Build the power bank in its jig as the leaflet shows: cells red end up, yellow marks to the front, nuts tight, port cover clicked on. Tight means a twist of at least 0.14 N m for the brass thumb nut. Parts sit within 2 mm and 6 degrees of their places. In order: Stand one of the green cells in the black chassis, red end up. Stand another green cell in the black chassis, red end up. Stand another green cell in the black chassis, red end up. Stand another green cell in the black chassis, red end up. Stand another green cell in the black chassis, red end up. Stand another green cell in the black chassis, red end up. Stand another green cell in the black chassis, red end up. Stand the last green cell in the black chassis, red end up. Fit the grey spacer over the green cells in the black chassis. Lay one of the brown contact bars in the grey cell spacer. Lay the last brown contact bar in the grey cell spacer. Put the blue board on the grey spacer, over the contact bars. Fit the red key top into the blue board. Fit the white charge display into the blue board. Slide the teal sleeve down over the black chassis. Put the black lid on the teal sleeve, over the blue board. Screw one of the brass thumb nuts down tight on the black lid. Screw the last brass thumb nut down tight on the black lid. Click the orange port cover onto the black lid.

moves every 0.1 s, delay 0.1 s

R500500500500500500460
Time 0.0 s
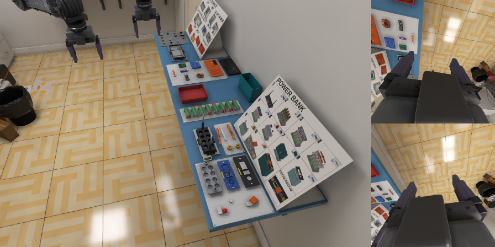C547 R397631467500600500403500478094e325586522 L454630519500600500403500478094e416581600

R497502500499501499460 L501500499500501499500
R493505500498504499460 L502500496500502498500
R485512499496507497500 L502499495500502498500
R478520498494511495500 L502499494499502498500
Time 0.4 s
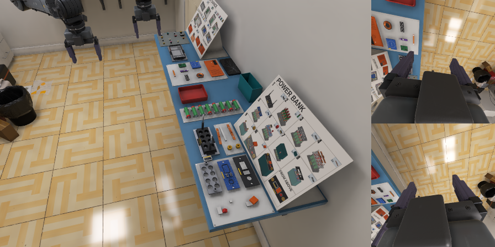C547 R394634467502600497401502483085e321588524 L455630517502600500402502480094e419581600

R469527499491514494460 L502500495499503498500
R463529499489516493460 L502500495499503498500
R458527499488516492468 L503499492499504497500
R455522500487516492500 L504498489499506495500
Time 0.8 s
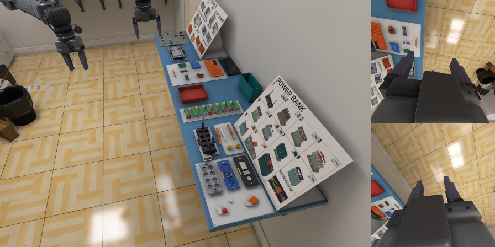C547 R375647466511597477401513508038e301589532 L456629514507600498401507486094e423581600

R452517501486516491500 L506498488499507494500
R450512502486516489500 L506499488499507494500
R450506502487516487500e453483537 L505499488499507495500
R452502501489516485500e460480540 L506499487499507495500
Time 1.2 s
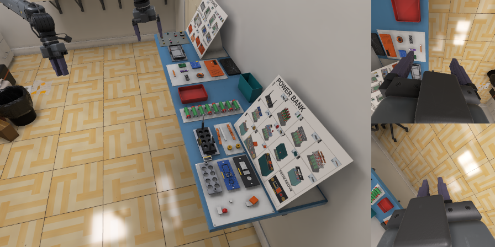C547 R356651467518589458408530526025e278584545 L458629509514599496401514495094e434581600

R456500499494516482500e469480538 L505499487499507494500
R463499498501517480500e479483531 L505499489499507494500
R471501498508517481500e488489519 L506500491499507494500
R477504498514516483500 L505500490499507495500
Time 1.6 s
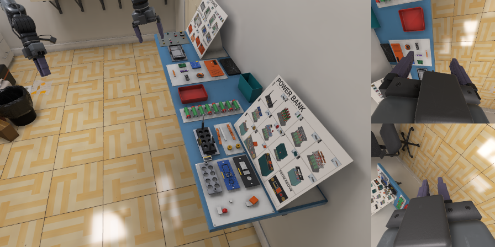C547 R338651466531583453433554551025e268577558 L461629504524597492403524507094e445580599

R480506499520517486500 L505499489499507495500
R480506502523517489500 L505499490499507494500
R479506507525517493500 L505500492499506495500
R478504511526517496500 L503500495500505497500
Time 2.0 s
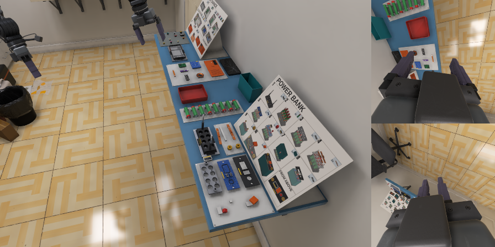C547 R329654468534591475458539582025e271579556 L463628500530595489407532516094e455578596

R476501512525516498500e510509477 L501501497500503498500
R478498514522514499500e505506475 L502501497500503498500
R483496512517511500500e499504478 L503500497500503498500
R489496509512507501500e494501481 L502500497500503498500
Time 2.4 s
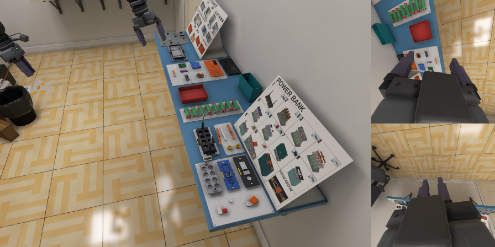C547 R320652474532594495476513596025e273582548 L464629499533594487408535520094e459577595

R494497505507504501500e494499487
hold
R500501501501500500500
hold
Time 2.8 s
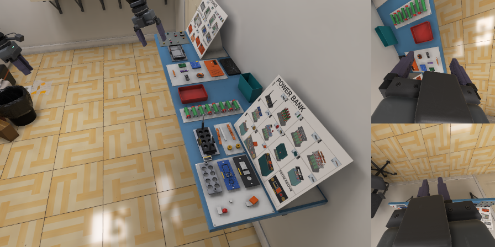C547 R319652475532595498479509597025e272582544 L464629498533593487409535521094e461576595

hold
B501500502
B504500507
B508501513
B513501520
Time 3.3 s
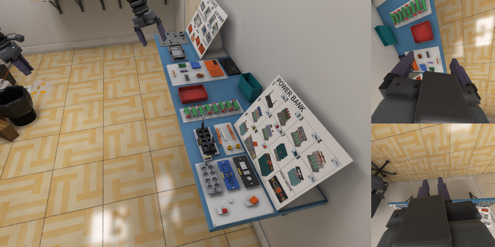C547 R321652472532595499476509597025e272582541 L466629499533593488408535519094e460576595

B517501527
R500499499 B520501534
B524502540
B528503546
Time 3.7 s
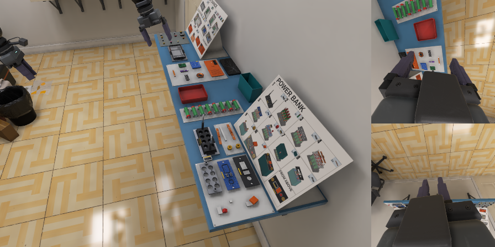C547 R333652460532595502467509594025e278582523 L474629501534593491407535510094e459576596

B531503552
B533504557
B536504561
B539504565
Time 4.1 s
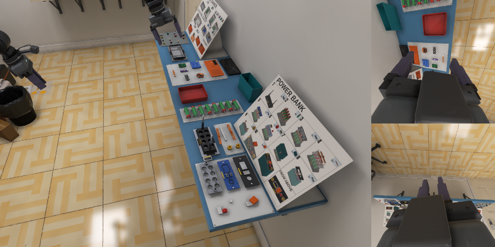C547 R356652442531595508451509587025e290582495 L488629507535593497407535494094e456576598

B542505570
B544505573
B546505576
B547506579
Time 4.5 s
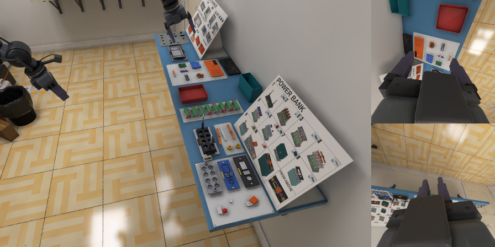C547 R385652427529595514435509576025e314582462 L502629516535593504410535476094e453576599

B548506581
B549506582
B550507583
B549507583
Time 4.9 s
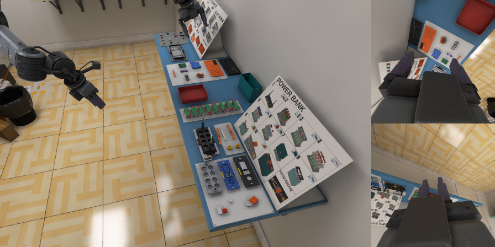C547 R431652415524595521417509555025e349582432 L519629533533593514420535452094e448576600

B549506583
B549506581
B548506580
B546506578
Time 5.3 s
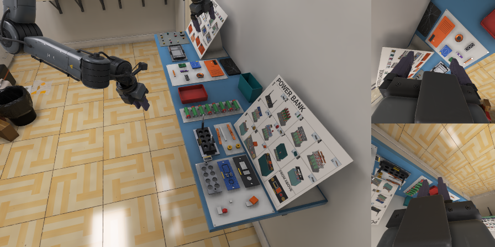C547 R469652415519595526407509535025e390582412 L528629550529593520433535435094e444576600

B545505576
B543505572
B541505568
B539504564
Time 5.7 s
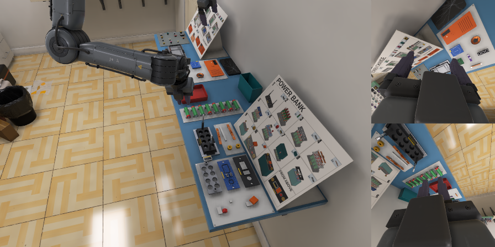C547 R507652425512595529401509513025e429582403 L533629569524593527449535421094e440576598

B536504561
B533503556
B530503550
B526503544
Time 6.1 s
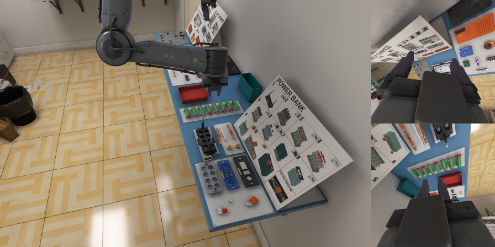C547 R537652440506595531401509493025e461582403 L534629587518593531466535413094e438576597

B523502538
B519501532
B515501526
B511501519
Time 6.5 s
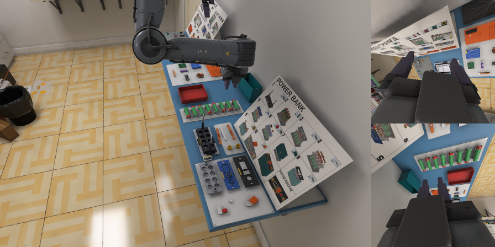C547 R551652450503595532402509482025e479582405 L533629596514593533475535410094e436576596

B508500512
hold
hold
hold
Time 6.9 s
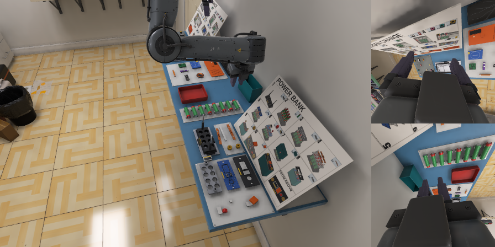C547 R554652452502595532402509480025e483582406 L533629597514593533477535409094e436576596

hold
hold
R498507500501500501500
R496516500502500502500
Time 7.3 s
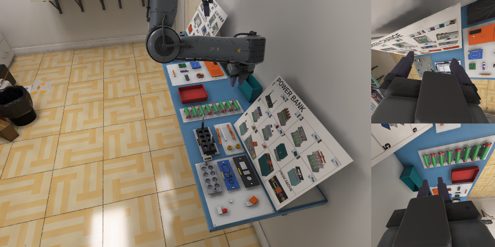C547 R554653452502595532402509480025e483582406 L533629597514593533477535409094e436576596

R494527501503499503500
R492537501504499503500
R490546501505499504500
R489550501506499505500
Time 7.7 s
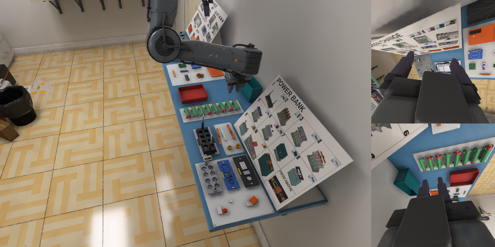C547 R550669452496592538402504479025e484583409 L533629597514593533477535409094e436576596

R492545500505499504500
R493538500504500503500
R495526500502500502500
R497515500501500501500
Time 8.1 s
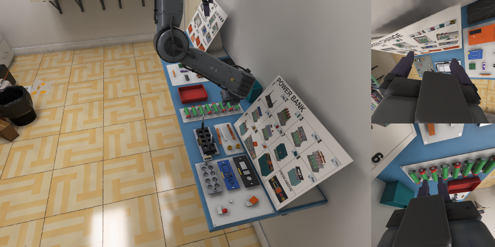C547 R547686452491589544402500479025e491585412 L533629597514593533477535409094e436576596

R499507500
hold
hold
hold
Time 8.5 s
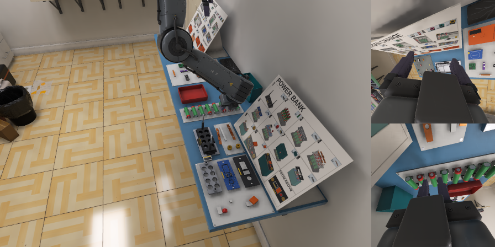C547 R547687452490589544402500479025e491585413 L533629597514593533477535409094e436576596

hold
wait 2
R501505499
R501511499500499500500
R502516500
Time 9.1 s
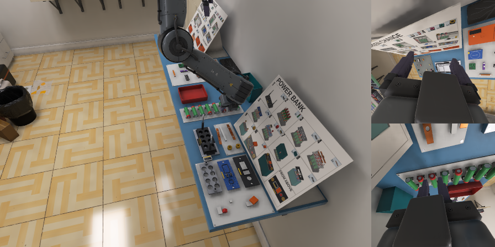C547 R547691452490589544402500478025e493585413 L533629597514593533477535409094e436576596

R502518500
R500514500
R500508500
hold
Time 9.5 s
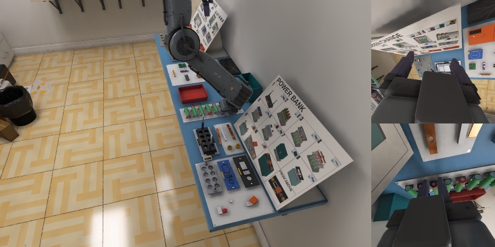C547 R547696452490589544402500478025e497586415 L533629597514593533477535409094e436576596

hold
R500500500500500500475
hold
hold
hold
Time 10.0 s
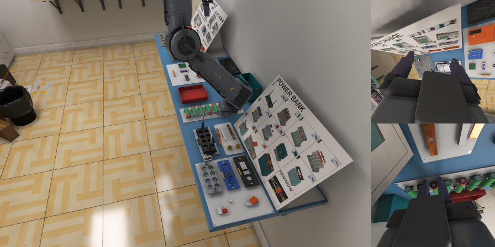C547 R547696452490589544402500478025e497586415 L533629597514593533477535409094e436576596

hold
hold
hold
hold
R500496500
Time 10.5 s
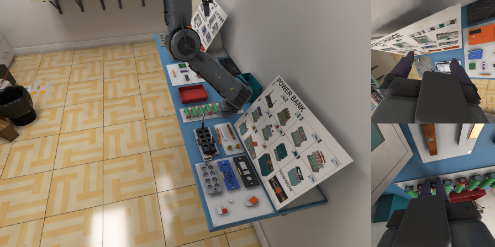C547 R547696452490589544402500478016e497586415 L533629597514593533477535409094e436576596

R500491500499499499500
R500482498498497496500
R500474496496493493500
R500466493491488488500
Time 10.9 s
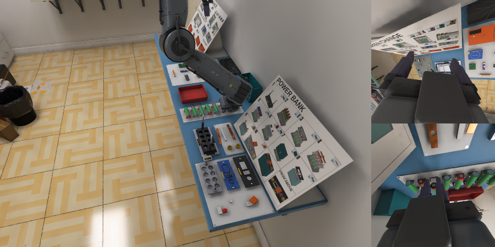C547 R547688451493591540404505472016e490584412 L533629597514593533477535409094e436576596

R501460492488483482500
R501457492486480479500
R501455492485479477500e468473462
R500455491485481477500e475467458
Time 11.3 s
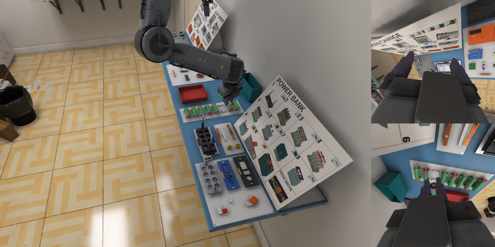C547 R548670448513597521421523444016e474576398 L533629597514593533477535409094e436576596

R498457489485483479500e482464458
R494462485485485480500
R489469481486486481500e488464468
R483478474486486482500e488467476
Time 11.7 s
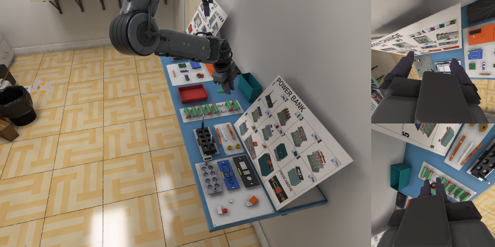C547 R545653442539592507445529422016e468560381 L533629597514593533477535409094e436577596

R480486469486486482500
R478494463486483481500
R476501461486480481500
R476508461486477480500
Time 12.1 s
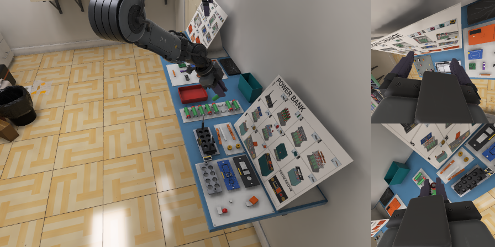C547 R534650425564577504480521404016e463547373 L533629597514593533477535409094e436576596

R478513465487475479500
R481520472488477480500
R484526478490480482500
R490531487492486486500
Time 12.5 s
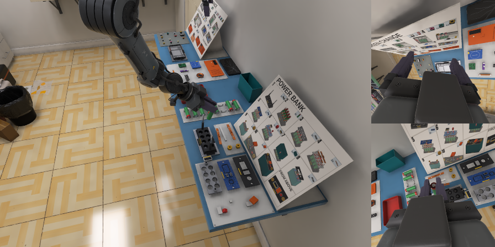C547 R526659413580557516517505402016e460548375 L533629597514593533477535409094e436576596

R495533493494492491500
R498532499497496496500
R499527500
R500519499
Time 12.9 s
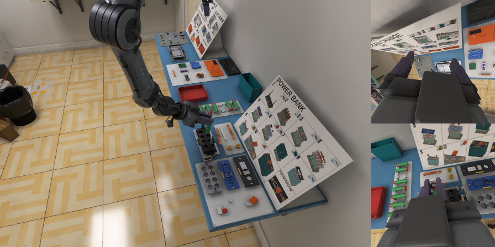C547 R525671412583553519522500403016e459560386 L533629597514593533477535409094e436576596

R500513500
hold
R500502500
hold
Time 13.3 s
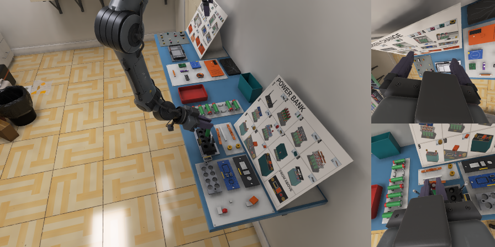C547 R525675412583553519522500402016e460563388 L533629597514593533477535409094e436576596

hold
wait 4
R502500500501500500500
R503501500501500499500
R504502501
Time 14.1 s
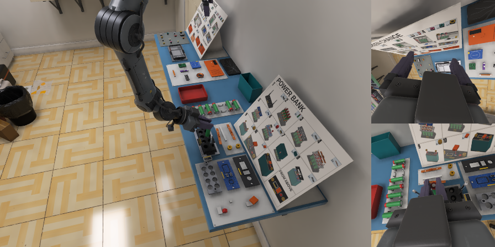C547 R526675412583553519522500402016e460563389 L533629597514593533477535409094e436576596

R502503501
R500502500500500498500
R499502499500500497500
R498504500501500496500
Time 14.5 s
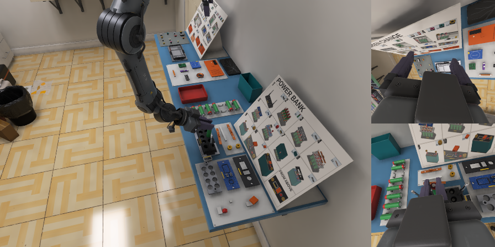C547 R526676413584550519522500403016e460565391 L533629597514593533477535409094e436576596

R498504499501500496500
R497503500500500497500
R498502500500500498500
hold
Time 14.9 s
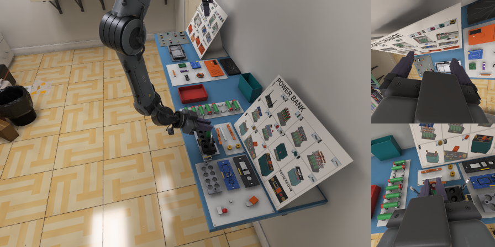C547 R525678412587546520522500403016e459568396 L533629597514593533477535409094e436576596

hold
hold
R500500500500500500514
R500500500500500500506
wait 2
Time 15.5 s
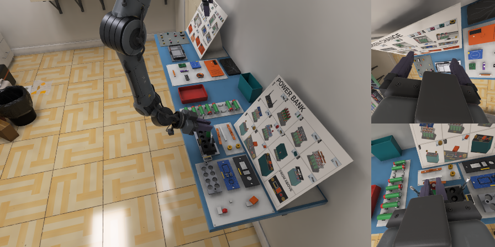C547 R525678412587546520522500403022e459569396 L533629597514593533477535409094e436576596

hold
hold
hold
hold
R500498500
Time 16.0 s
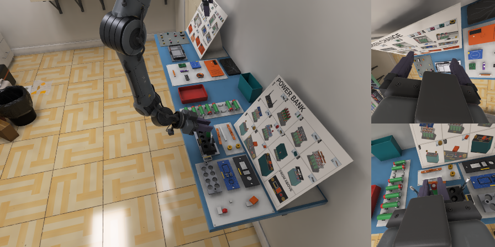C547 R525677412587546520522500403022e459569396 L533629597514593533477535409094e436576596

R500494500
R500488500
R500481500
R500477502499499500505
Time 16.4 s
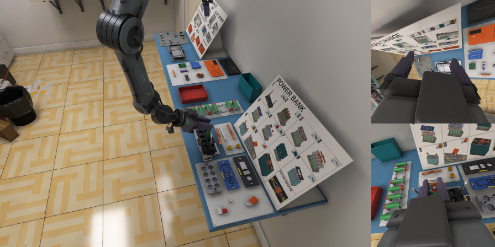C547 R525671413586546520522500403022e458564391 L533629597514593533477535409094e436576596

R501476505497497502500
R503480511494494505500
R505487518490490509500
R506494526486486513505
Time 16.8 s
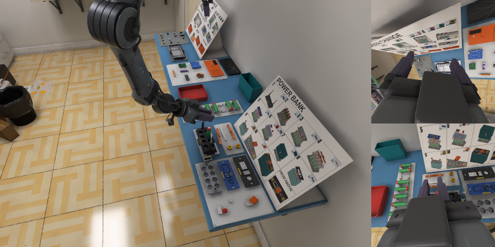C547 R527664419578558523534491406027e461554379 L533629597514593533477535409094e436576596

R507499531483482516497
R507502534483480518500
R507502535483479519500
R506501537484479519500
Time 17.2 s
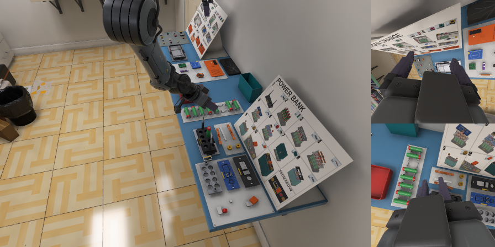C547 R529664434552582524564482425026e475549371 L533629597514593533477535409094e436576596

R506501539485480518500
R507502540485481516500
R507502541484481515500
R506504539483481513500
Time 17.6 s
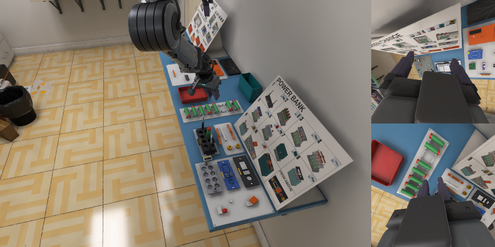C547 R531665449527595516584484449025e486558375 L533629597514593533477535409094e436576596

R506507536481480510500
R505512532479479508500
R503518526477478507500
R502524520476478507500
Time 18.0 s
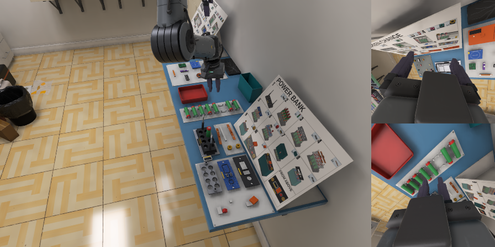C547 R533671463513598487598485489025e495575393 L533629597514593533477535409094e436576596

R501528513475479507500
R501529509477481507500
R501528507482485507500
R501523505487490506500
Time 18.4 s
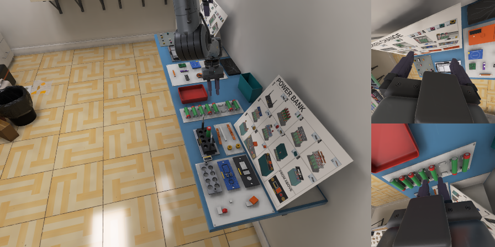C547 R534684467510591460598497518025e507584415 L533629598514593533477536409094e436576596

R500515502493495503500
R500509501497498501500
hold
hold
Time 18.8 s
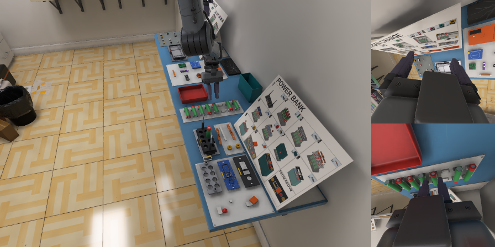C547 R534687468510589456598500522025e509586422 L533629597514593533477535409094e436576596

hold
hold
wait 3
R500506500500500501500
R501512500
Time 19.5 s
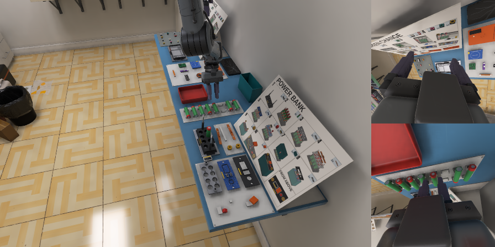C547 R534689467509589456598500521025e509586422 L533629597514593533477535409094e436576596

R502517501500499500500
R501519500
R500515499
R500508500
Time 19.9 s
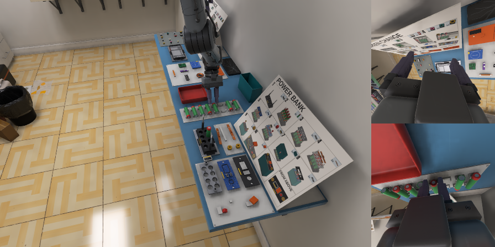C547 R534696468510589456598500522025e511586427 L533629597514593533477535409094e436576596

R500503500
hold
R500500500500500500475
hold
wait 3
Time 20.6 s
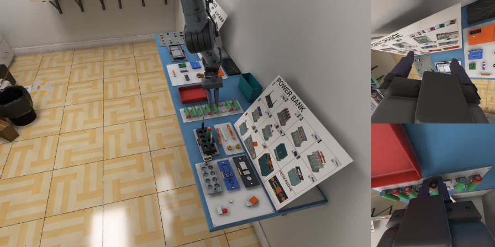C547 R534696468510589456598500522020e511586428 L533629597514593533477535409094e436576596

hold
hold
hold
R500496500
R499489500501500500500
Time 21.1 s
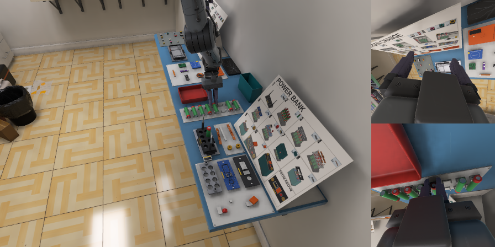C547 R534695468510589456598500522017e511586427 L533629597514593533477535409094e436576596

R499479498505503499500
R499469495509506498500
R499458492514508496500
R499451491519511494500
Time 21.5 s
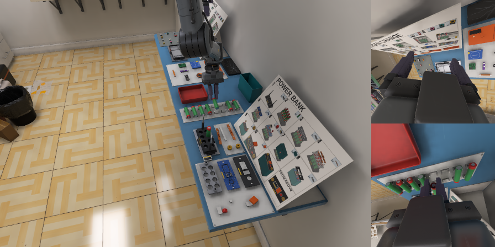C547 R534679466511595471599493512016e505583411 L533629597514593533477535409094e436576596

R499448486523514493500
R498449482525515492500e477461434
R497455475525514492500e488447432
R496462468525514492500e493435434
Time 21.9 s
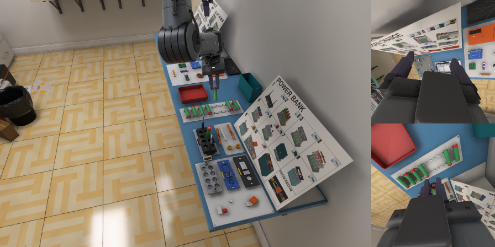C547 R533660458518598500598483489016e495566382 L533629597514593533477535409094e436576596

R494472460526515492500
R494481454526515492500
R494489449526515491500
R494496447525515491500
